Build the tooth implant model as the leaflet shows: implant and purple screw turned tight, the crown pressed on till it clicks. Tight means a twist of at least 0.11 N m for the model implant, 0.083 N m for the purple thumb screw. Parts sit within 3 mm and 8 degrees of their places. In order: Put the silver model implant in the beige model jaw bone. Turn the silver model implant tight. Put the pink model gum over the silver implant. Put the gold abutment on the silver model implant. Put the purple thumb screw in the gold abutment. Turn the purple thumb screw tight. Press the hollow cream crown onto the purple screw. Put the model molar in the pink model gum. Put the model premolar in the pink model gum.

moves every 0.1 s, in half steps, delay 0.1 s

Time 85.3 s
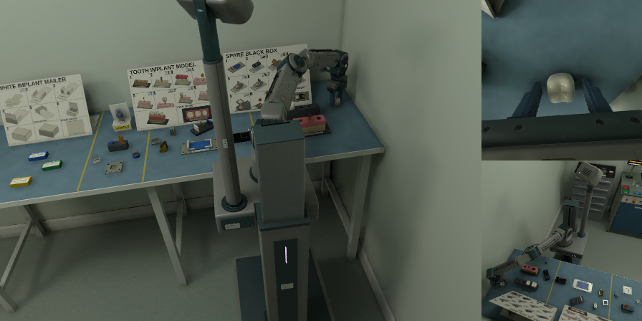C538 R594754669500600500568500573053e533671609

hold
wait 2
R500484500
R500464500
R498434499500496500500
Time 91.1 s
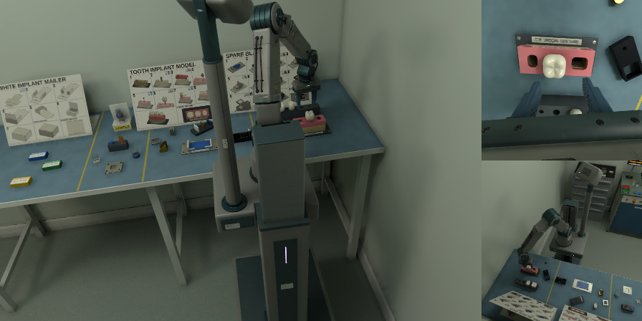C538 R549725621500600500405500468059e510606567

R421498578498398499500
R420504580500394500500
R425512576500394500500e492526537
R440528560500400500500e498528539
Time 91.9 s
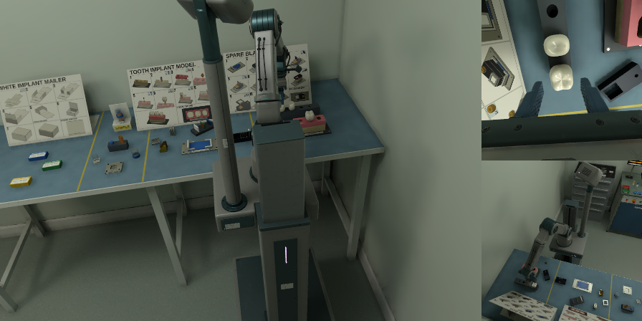C538 R524732646500600500508500400054e508615580

R500502500500498500500
R501500498
hold
R500504500
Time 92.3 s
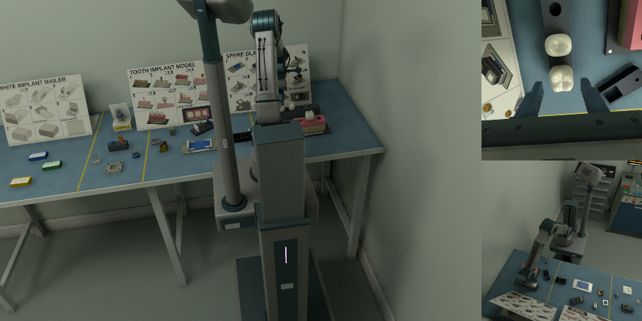C538 R523733646500600500511500401054e509615580

R500518500502498501500
R500530500502496501500
R500532500
R500526500
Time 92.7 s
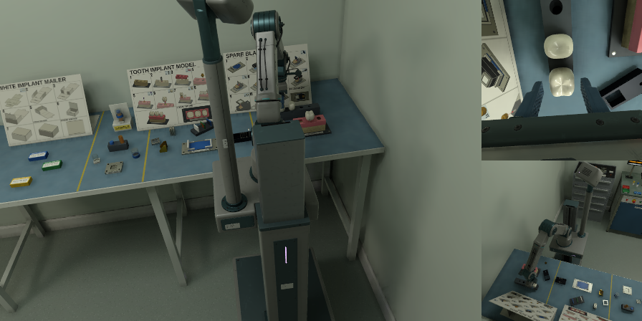C538 R523737646500600500513500401054e509617582

R500520500
R500516500
R500510500
hold
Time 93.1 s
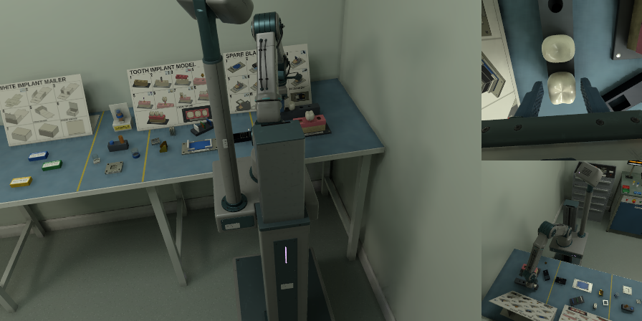C538 R523742646500600500513500401054e510619584

hold
R500500500500500500474
hold
hold
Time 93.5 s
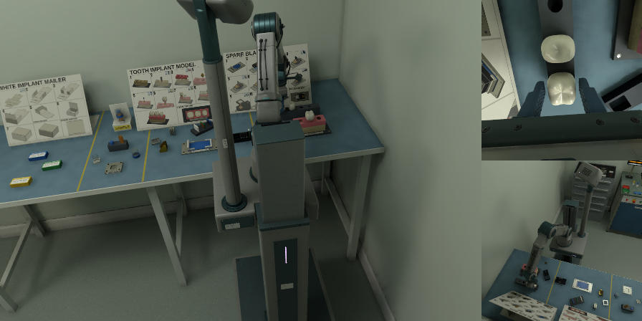C538 R523742646500600500513500401037e510619585

hold
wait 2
R500488500
R500472500
R500452500
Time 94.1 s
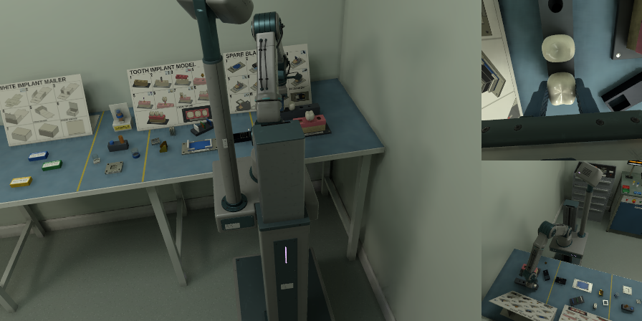C538 R523740646500600500513500401037e510619584

R501440498
R502440497
R505448491
R517456472
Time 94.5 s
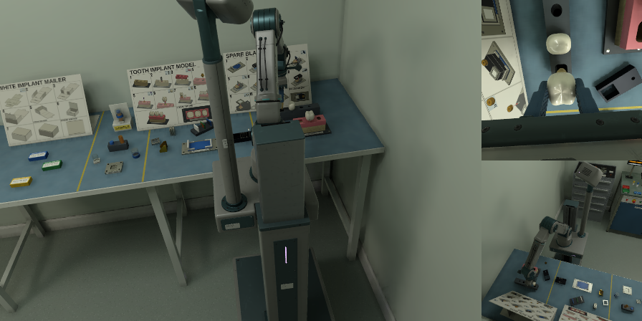C538 R524728646500600501513501401037e509614578

R531462448
R544474428
R548486418
R550498417
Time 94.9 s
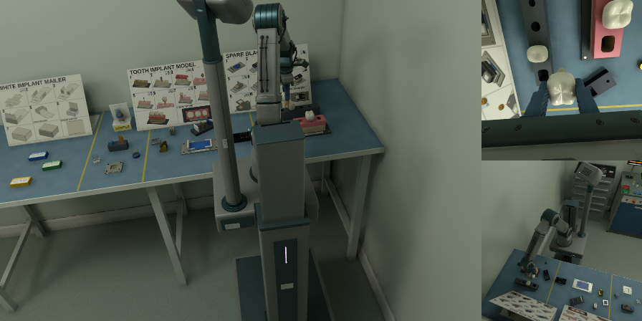C538 R531721633500600501513501401037e512607568

R548504418498502499500
R543508429
R533512445
R519516469
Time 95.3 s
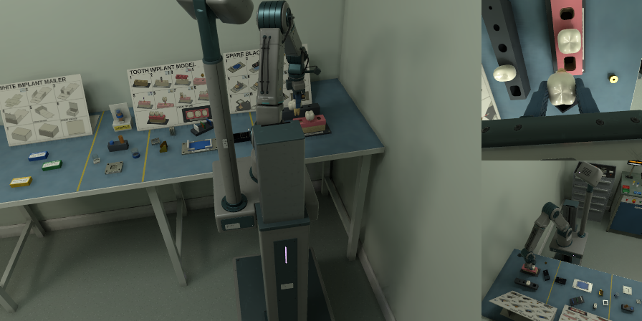C538 R541722617500600500512500401037e515602558

R507516488
R502510497
hold
hold
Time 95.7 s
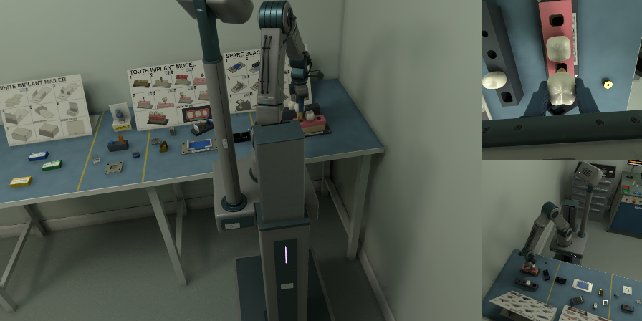C538 R543725614500600500512500401037e517602558

hold
R499504502
R499508502
R499520502
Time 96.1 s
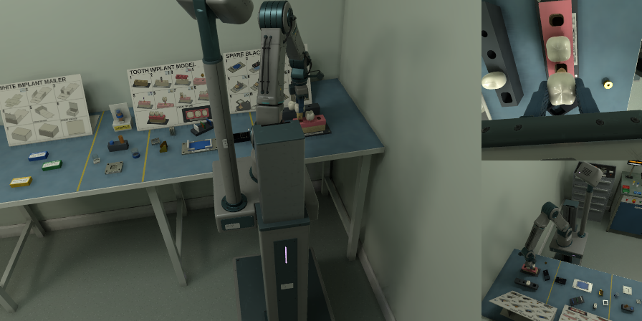C538 R543725614500600500512500401037e517602558

R500530500e502512524
R502534501e502512527
R499530502e506512522
R500524500e506510518
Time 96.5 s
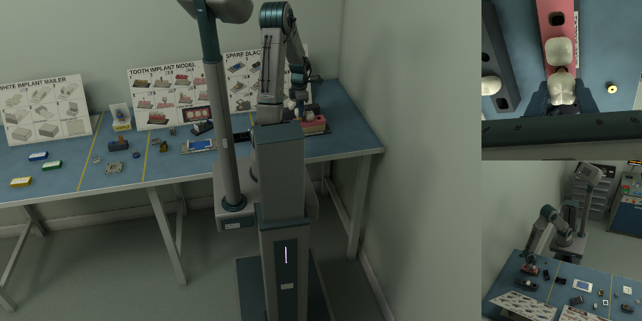C538 R543731614500600500512500401037e517604562

R501520498e505510514
R500518500e505508514
R500516500e504508511
R500512500e504506508
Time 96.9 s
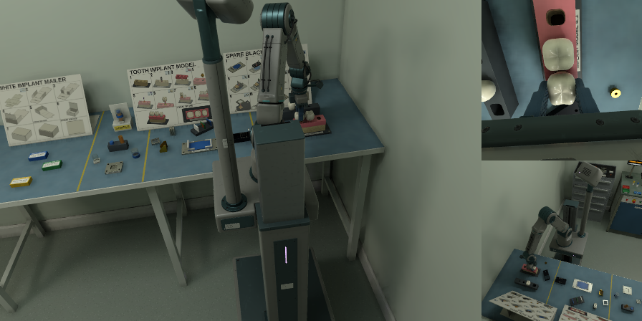C538 R543736614500600500512500401037e518606566

R500508500e502504507
R500504500e502502504
R500502500e500502503
Re499502502
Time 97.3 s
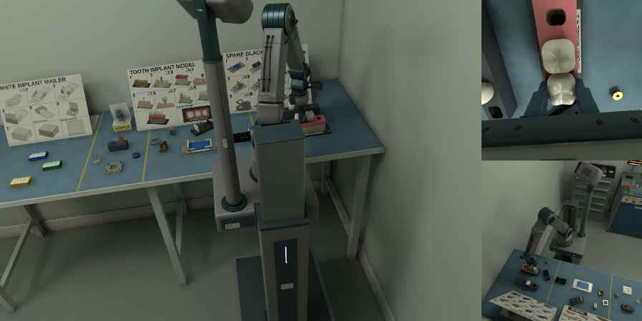C538 R543738614500600500512500401037e519607567

hold
hold
R500502500499500502517
hold
hold
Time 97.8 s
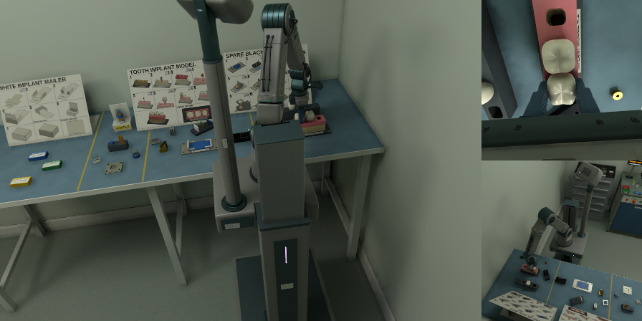C538 R543738614500600500512500401051e519607567

hold
R498492499
R500482500
R500466500
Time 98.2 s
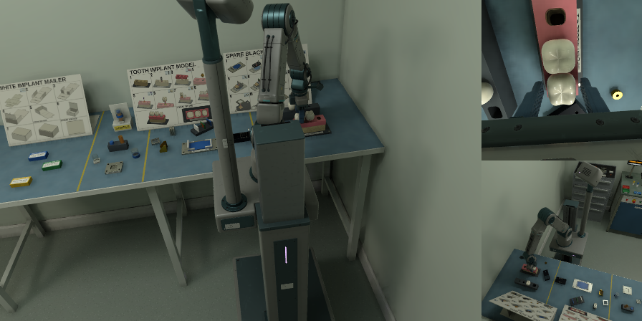C538 R543737614500600500512500401054e519607567

R500450503
R498448519
R493458545
R487476571
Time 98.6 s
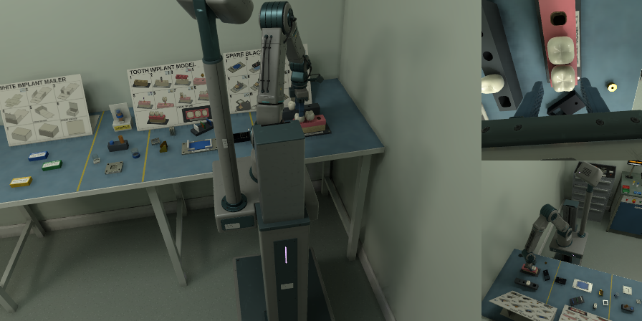C538 R542728616500600500512500401054e517604562

R484488589
R483498593
R484508592
R487518579
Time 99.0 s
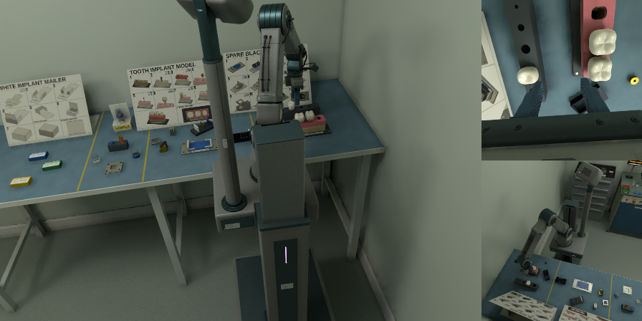C538 R539725634500600499512499401054e516608570

R490528561e492536549
R495532536e493528535
R498526516
R499516502
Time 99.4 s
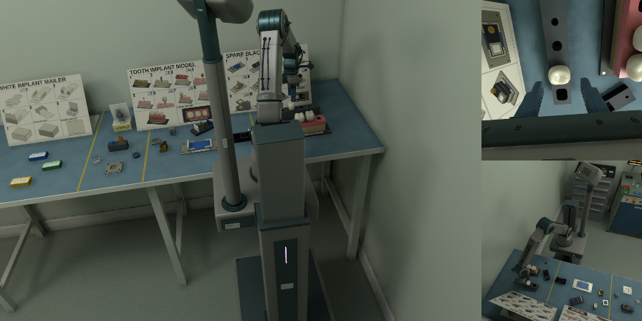C538 R537730647500600499512499401054e515616581

R500506500
hold
hold
hold
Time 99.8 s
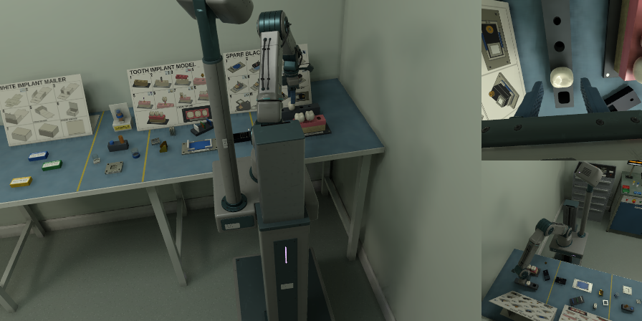C538 R537732648499600500512500401054e515617582

R500516500501502498500
R500532500
R498534499
R500528500
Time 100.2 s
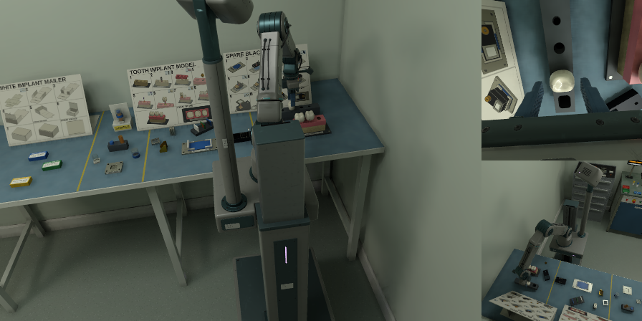C538 R537737648500600500511500401054e515619583

R501520498
R500516500
R500510500
hold
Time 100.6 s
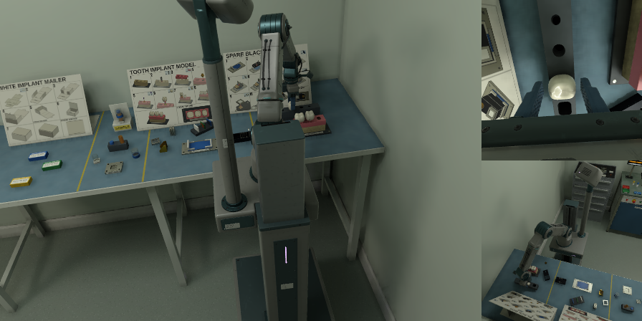C538 R537741648500600500511500401054e516621586

hold
R500500500500500500475
hold
hold
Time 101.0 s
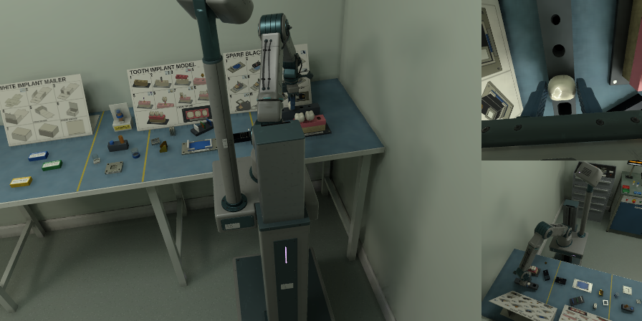C538 R537741647500600500511500401037e516621586

hold
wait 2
R500484500500500500490
R500466500
R501448498
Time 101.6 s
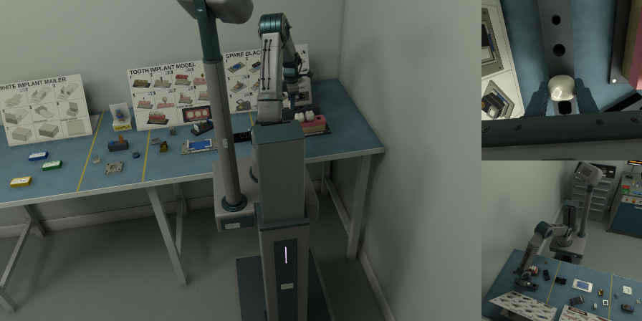C538 R537739648500600500511500401036e516621585

R501440498
R501442498
R508450493
R533456477
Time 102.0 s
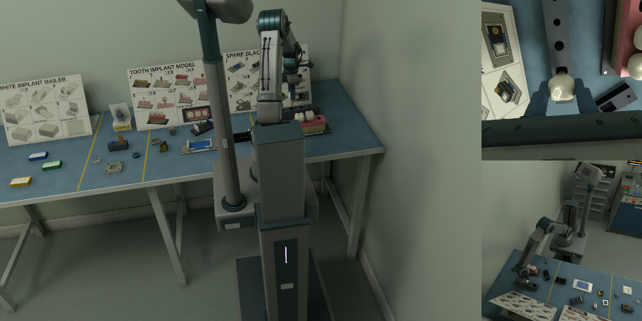C538 R537727647500600500511500401036e515615580

R561462461
R580476446
R588490439
R581498429
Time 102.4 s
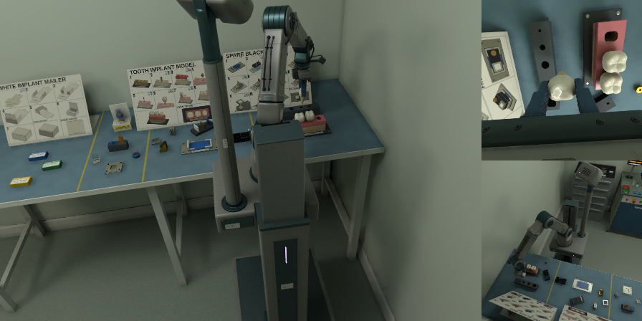C538 R551720638500600500511500401036e519611573

R568502419
R544506418e510480462
R522510426e500482467
R507516452
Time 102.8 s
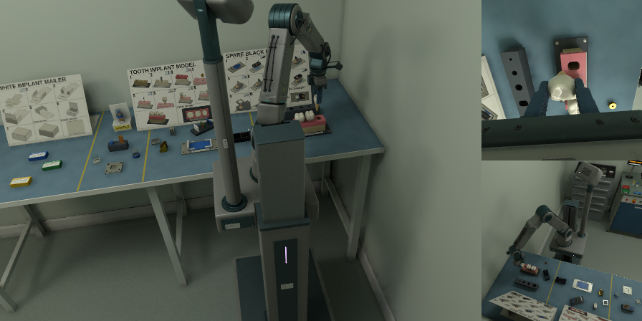C538 R564721621500600500511500401036e525607564

R503520480
R501514496
hold
hold
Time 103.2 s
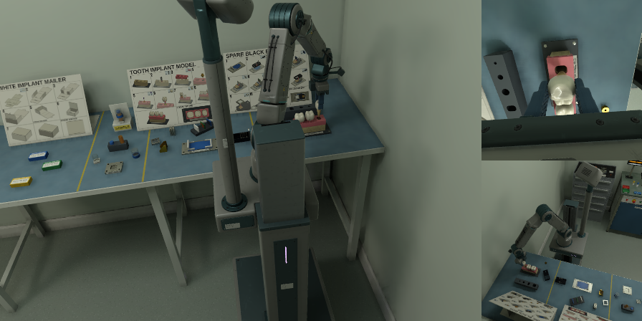C538 R565724617500600500511500401036e525606563

R500500500
hold
R502504501
R502508501
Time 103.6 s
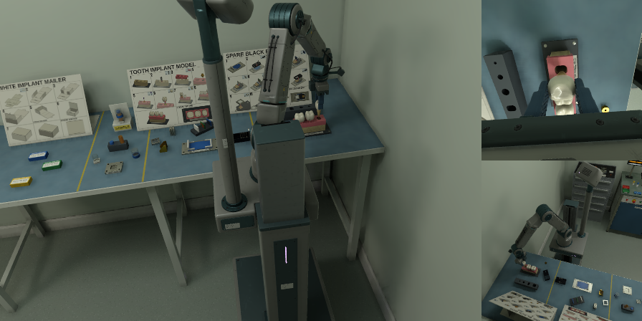C538 R565724617500600500511500401036e525606563

R500520503
R499530502
R500534500
R500530500
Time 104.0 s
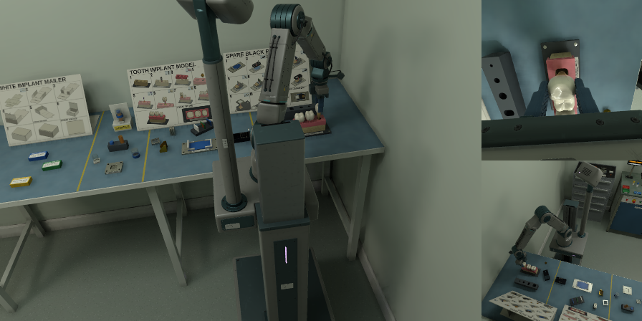C538 R565729617500600500511500401036e526607565

R500526500
R500522500
R500518500
R500514500
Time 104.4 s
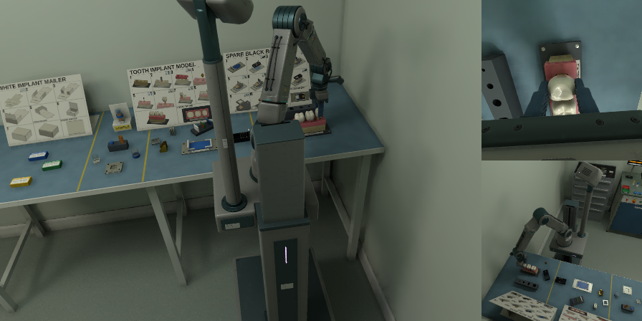C538 R565735617500600500511500401036e528610568

R500512500
R500508500
R500504500
R500502500
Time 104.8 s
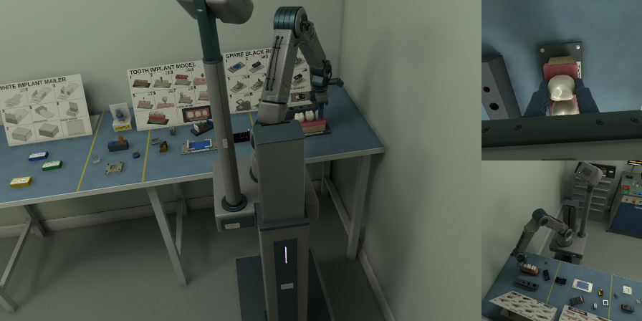C538 R565737617500600500511500401036e529611570

hold
hold
R500502500500500500518
hold
hold
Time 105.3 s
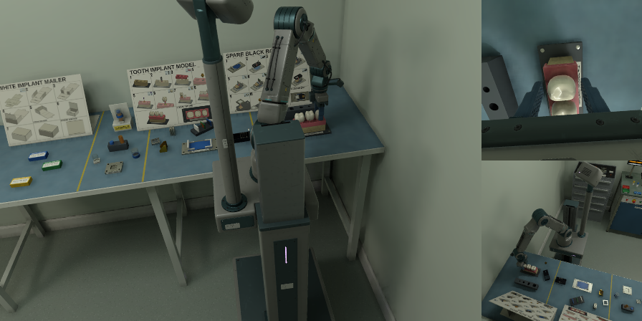C538 R565738617500600500511500401054e529611570

hold
R500490500
R500476500
R500450500
R498422499
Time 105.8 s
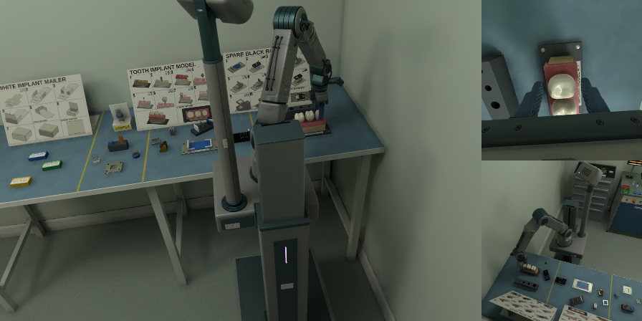C538 R565735617500600500511500401054e529610569

R491408488500500500526
R482410468
R470426454
R463450446
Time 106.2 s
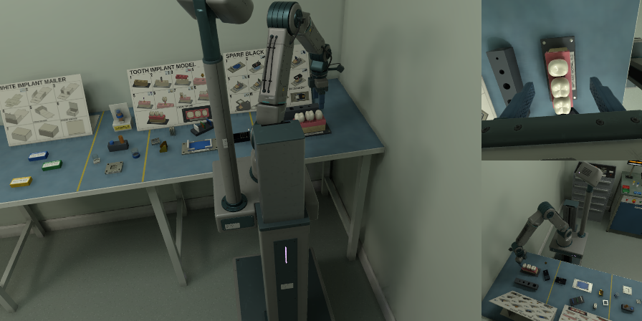C538 R563717614500600500511500401080e523602556

R467470451
R477482467499500502500
R489492481
hold
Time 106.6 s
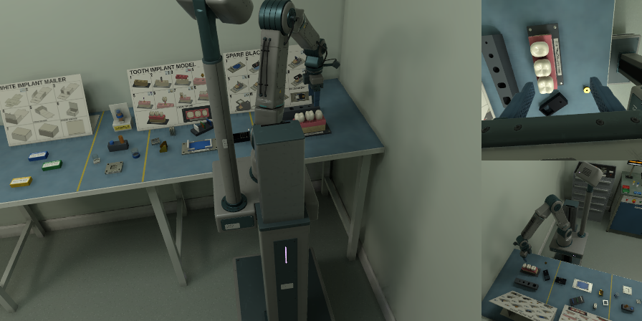C538 R556708604500600500511500401080e517597544

hold
R500500500
hold
hold
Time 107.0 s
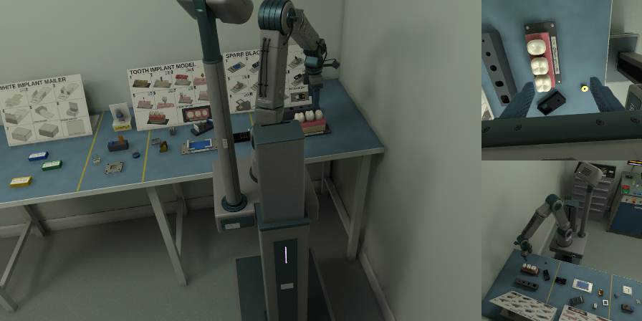C538 R556708603500600500511500401080e517597543

hold
hold
hold
hold
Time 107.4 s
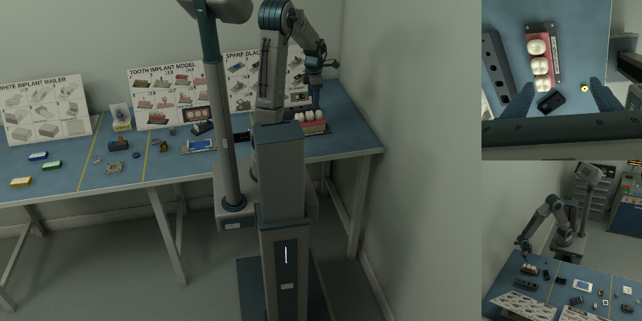C538 R556708603500600500511500401080e517597543

done
